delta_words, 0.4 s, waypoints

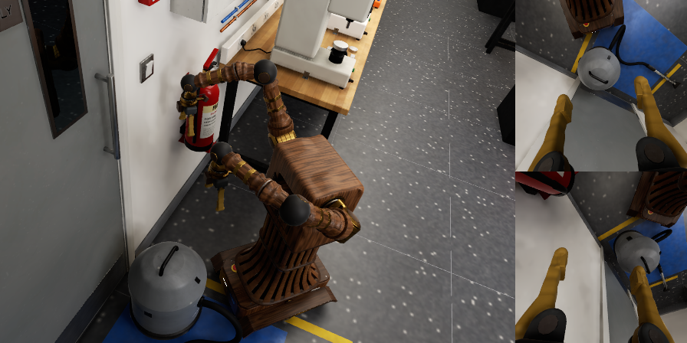R -104 1091 1336, 0 100 0, 42 0 -91, 100. L 44 1065 934, 0 100 0, 42 0 -91, 100. Camera 1966, 13 69 71, 98 -18 0

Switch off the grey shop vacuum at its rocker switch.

R away 1 tipaway 0 L right 10 down 40 near 10 tipaway 0 close 41
